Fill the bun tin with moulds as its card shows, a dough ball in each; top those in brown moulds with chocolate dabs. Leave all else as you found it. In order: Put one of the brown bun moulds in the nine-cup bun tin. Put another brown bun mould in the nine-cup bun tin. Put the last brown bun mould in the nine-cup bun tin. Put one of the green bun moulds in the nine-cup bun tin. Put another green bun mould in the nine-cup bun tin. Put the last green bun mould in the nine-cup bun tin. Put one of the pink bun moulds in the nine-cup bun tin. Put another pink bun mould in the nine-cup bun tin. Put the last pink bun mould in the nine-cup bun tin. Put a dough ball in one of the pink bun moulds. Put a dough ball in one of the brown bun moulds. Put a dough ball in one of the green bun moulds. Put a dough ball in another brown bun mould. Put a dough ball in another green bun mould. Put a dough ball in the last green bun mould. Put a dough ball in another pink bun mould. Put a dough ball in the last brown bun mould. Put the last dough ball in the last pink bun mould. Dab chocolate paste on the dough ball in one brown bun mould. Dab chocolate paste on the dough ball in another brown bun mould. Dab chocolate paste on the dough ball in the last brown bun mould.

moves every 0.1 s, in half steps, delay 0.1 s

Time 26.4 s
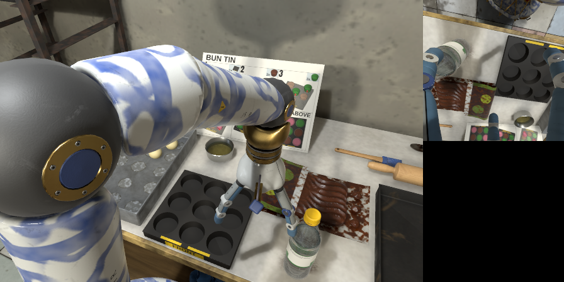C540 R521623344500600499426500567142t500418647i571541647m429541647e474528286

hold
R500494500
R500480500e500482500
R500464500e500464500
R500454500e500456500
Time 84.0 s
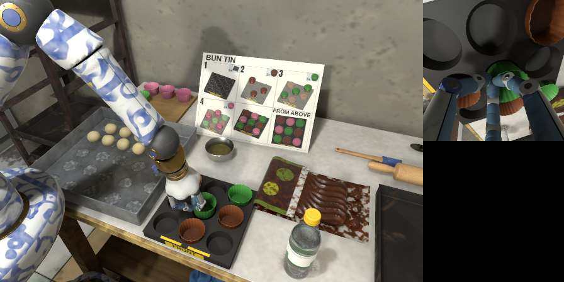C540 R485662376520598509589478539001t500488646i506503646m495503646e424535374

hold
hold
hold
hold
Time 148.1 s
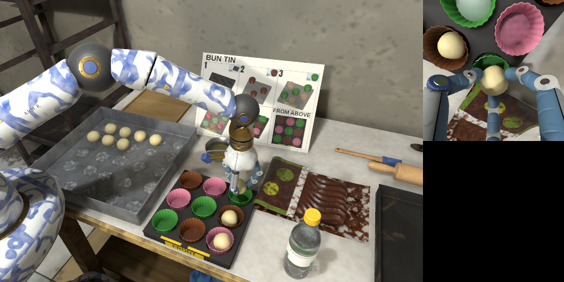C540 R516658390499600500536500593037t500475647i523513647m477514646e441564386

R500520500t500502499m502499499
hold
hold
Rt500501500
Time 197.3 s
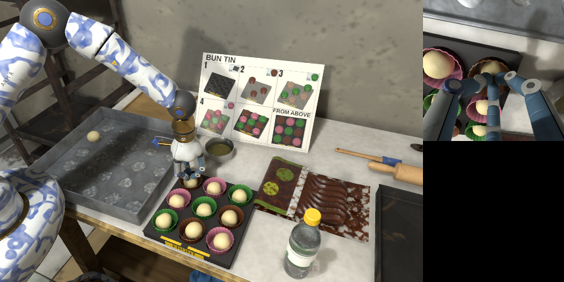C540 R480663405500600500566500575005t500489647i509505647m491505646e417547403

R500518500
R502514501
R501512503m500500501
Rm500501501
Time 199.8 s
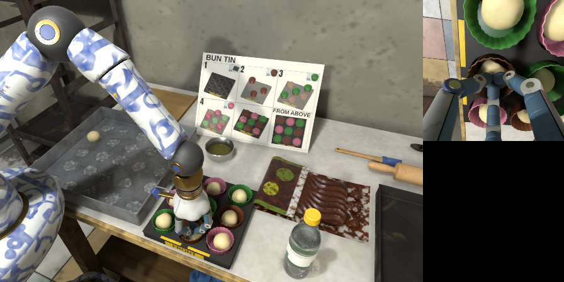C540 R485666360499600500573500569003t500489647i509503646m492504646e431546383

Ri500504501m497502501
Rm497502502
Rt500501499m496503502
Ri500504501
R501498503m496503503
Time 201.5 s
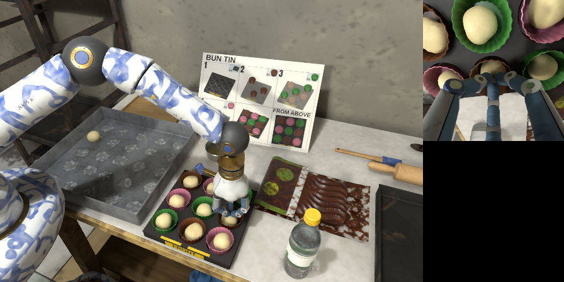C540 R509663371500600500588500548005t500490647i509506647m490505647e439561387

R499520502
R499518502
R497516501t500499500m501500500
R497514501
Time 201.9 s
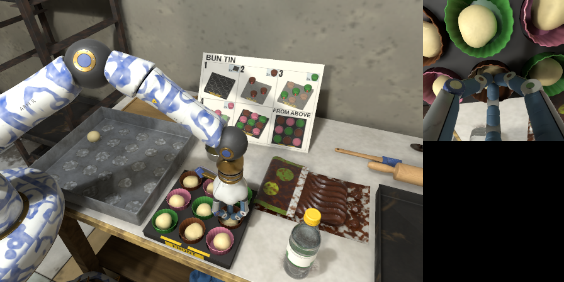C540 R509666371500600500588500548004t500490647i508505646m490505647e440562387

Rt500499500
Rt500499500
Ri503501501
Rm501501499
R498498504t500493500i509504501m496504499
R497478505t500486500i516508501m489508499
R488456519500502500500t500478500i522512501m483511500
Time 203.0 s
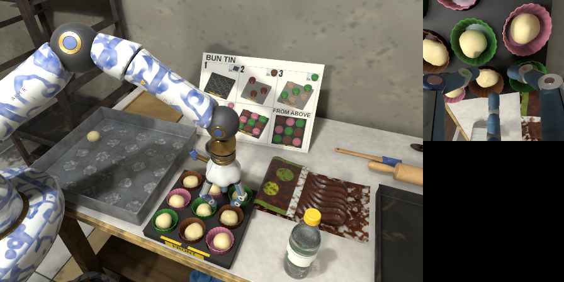C540 R504656380501600500590499543045t500469646i527516646m475515646e432555392

R447498587500512500500t500502500
R446500589498512499500
R445500587498512499500
R448500586501512498500e446498544
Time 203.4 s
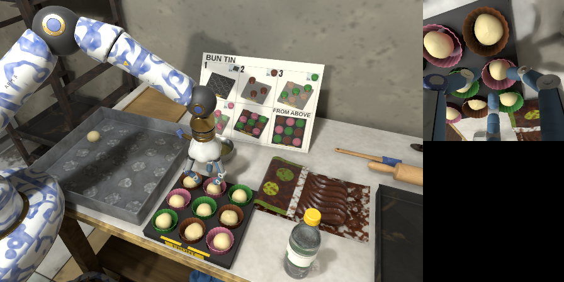C540 R492655399502600499594498534042t500471646i525515646m475514647e421551402

R448500586501512498500
R447500587498512499500
R451500583498512499500
R458500570500510500500
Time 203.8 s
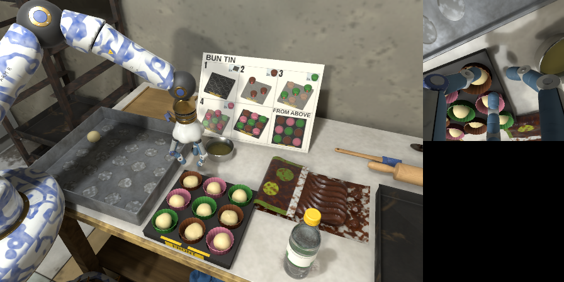C540 R481655417504600498597497525042t500472646i525515646m475514647e408550412

R467500553500508500500
R479500532
hold
R499500502
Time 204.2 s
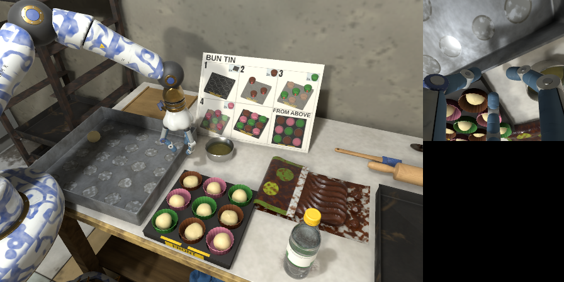C540 R473655429504600497598496520042t500472646i525515646m475514647e401551416

hold
hold
B500499500
B500495500
B500490501
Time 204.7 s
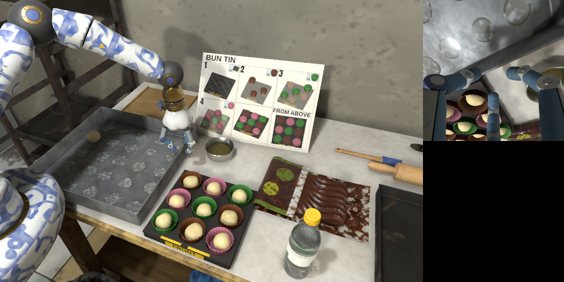C540 R473655430504600498598496520042t500472646i525515646m475514647e402551416

B499484501
B499479501
B499474501
B499469501
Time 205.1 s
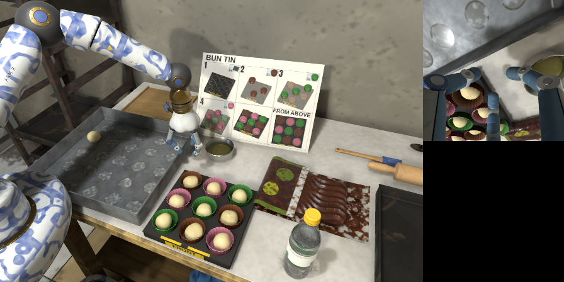C540 R480655426504600498598496520042t500472646i525515646m475514647e407551413

B498464502
B498459502
B498455502
B498452502
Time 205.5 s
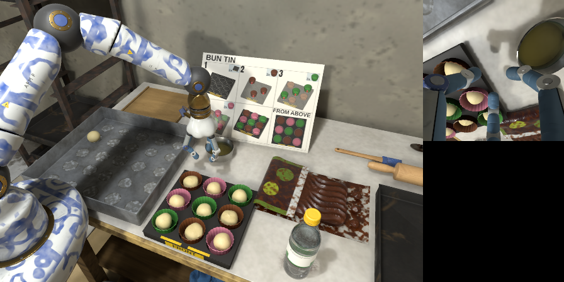C540 R494655419504600498598496521042t500472646i525515646m475514647e420551406

B498449502
B498447502
B498444503
B498442503
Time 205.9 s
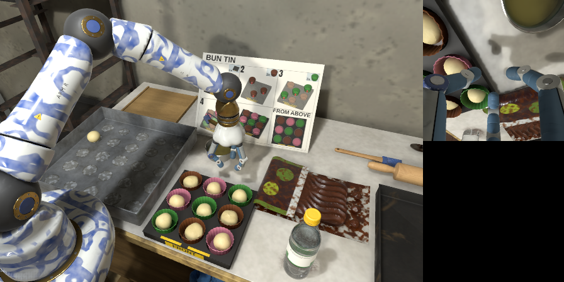C540 R513655409504600498598496521042t500472646i525515646m475514647e440551396

B497440503
B497441502
B498440502
B498440503
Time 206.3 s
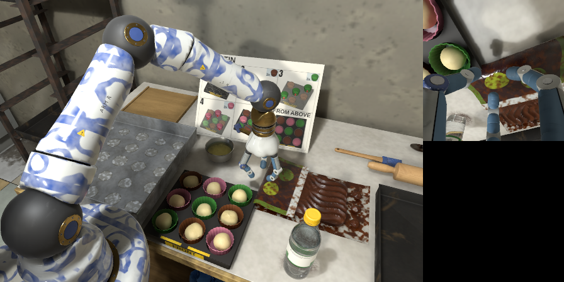C540 R536655398504600498598496522042t500472646i525515646m475514647e462551385

B497441503
B497442503
B498444503
B498447502
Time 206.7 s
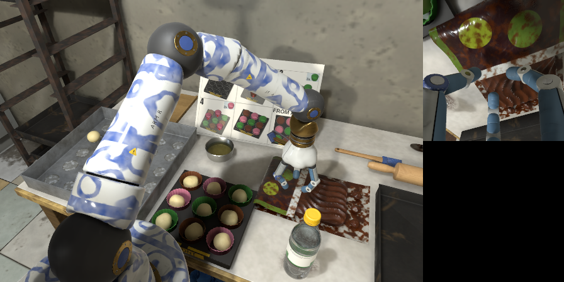C540 R558655388504600498597496523042t500472646i525515646m475514647e484551373

B498450502
B498453502
B498456502
B498461502
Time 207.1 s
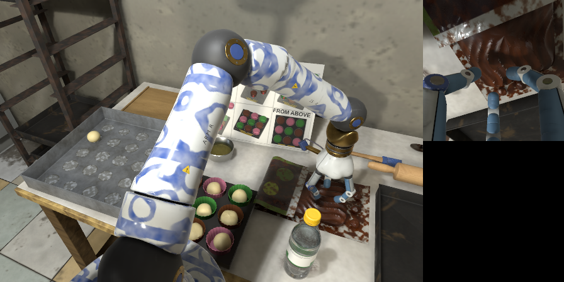C540 R577655379504600498597497523042t500472646i525515646m475514647e504551364

B499465502
B499469501
B499474501
B499480501
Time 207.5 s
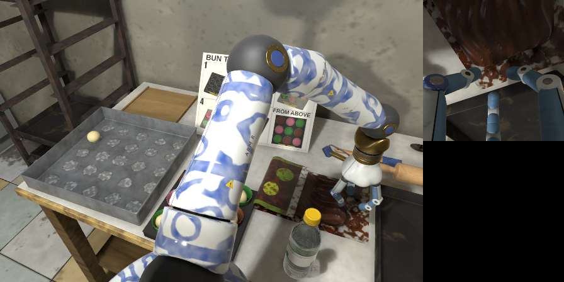C540 R590655373504600498597497524042t500472646i525515646m475514647e517551357

B499485501
B499491500
B500496500
hold
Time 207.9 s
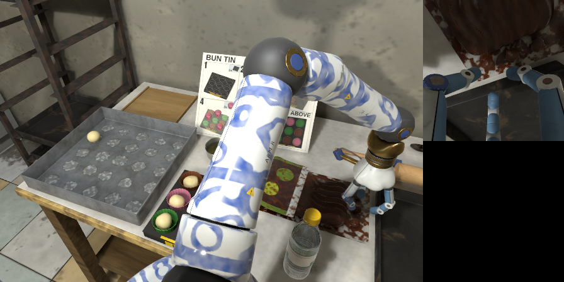C540 R595655370504600498597497524042t500472646i525515646m475514647e523551354

hold
hold
R504506497
R505516494
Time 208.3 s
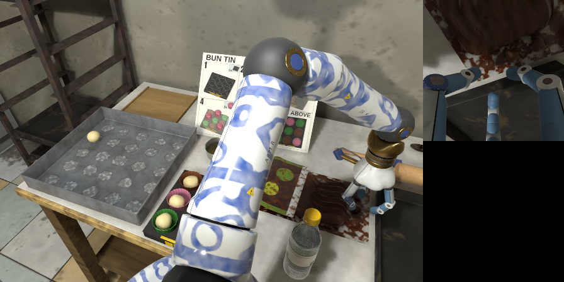C540 R595655371504600498597496524042t500472646i525515646m475514647e524551354

R504526496501500498500
R501530498
R501520498
R501508498
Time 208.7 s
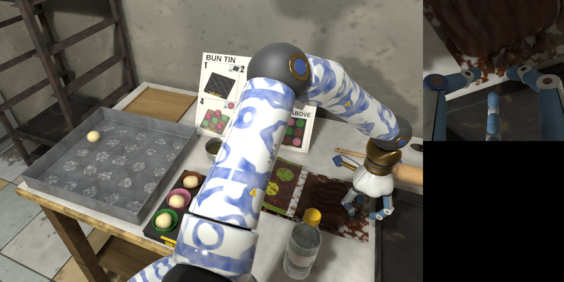C540 R595660370505600498597496524042t500472646i525515646m475514647e525553355

hold
hold
R488498494
R479498487500502500500
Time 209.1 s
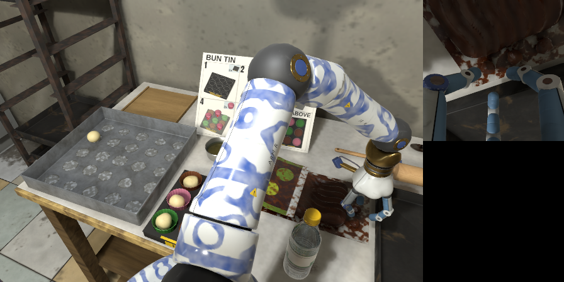C540 R595661370505600498597496524042t500472646i525515646m475514647e526554355

R485498490
hold
hold
hold
R500516500
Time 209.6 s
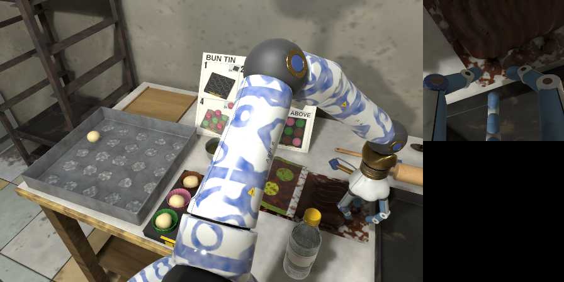C540 R593661368505600498597496523042t500472646i525515646m475514647e524552354

R500534500
R500540500
R501536498
R501526498500498500500
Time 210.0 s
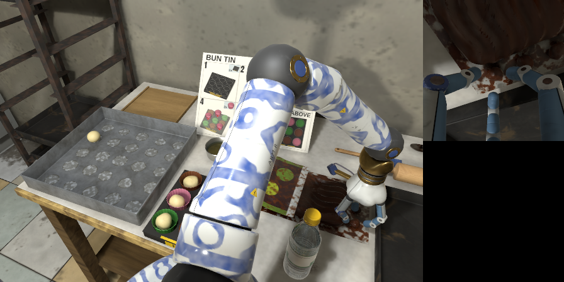C540 R592667368505600498597496523042t500472646i525515646m475514647e526555356

R500520500
R500512500500500500500
hold
R500502500
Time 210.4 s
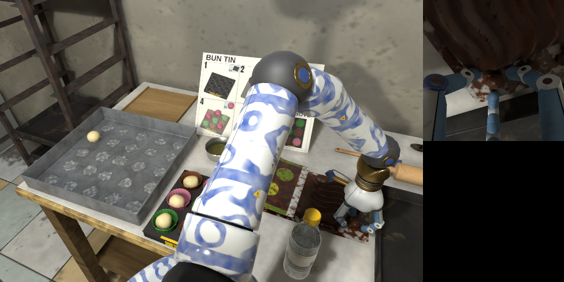C540 R593671368505600498597496524042t500472646i525515646m475514647e527558356

hold
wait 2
R501502498t500500501
R504504497
hold
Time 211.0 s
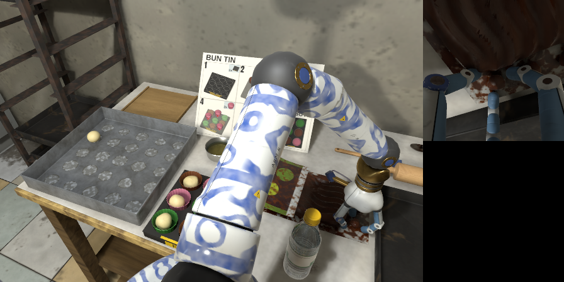C540 R593672368505600498597496524041t500472647i525515646m475514647e528558356

hold
Rt500503500i498499500m503499500
Rt500509500i493496500m507496500
Rt500507500i495497500m505497500
Rt500504499i498499499m502498499
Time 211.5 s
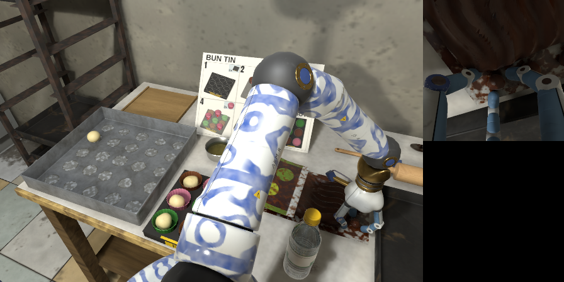C540 R593672368504600498597497524038t500473647i523513646m477513647e528558356

Rt500505498i498499499m503498499
hold
Ri498499500
hold
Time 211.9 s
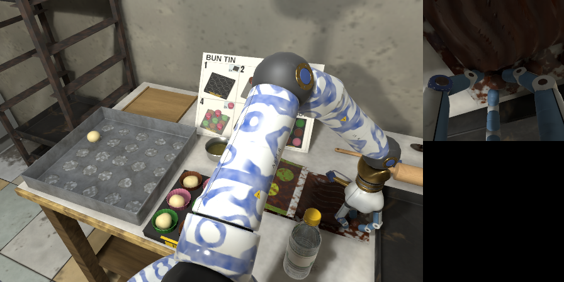C540 R593672368504600498597497524029t500476647i519511646m482510646e528558356

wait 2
Rt500499500i497498501m503499501
Rt500499500
Rt500500501i496498500
Rt500503499i497499498m502499498
Rt500502500i497499499m502499499
Rt500506500
Rt500502499i497499499m503499499
Rt500502499i496499499m504499499
Rt500503499i496498499m504498499
hold
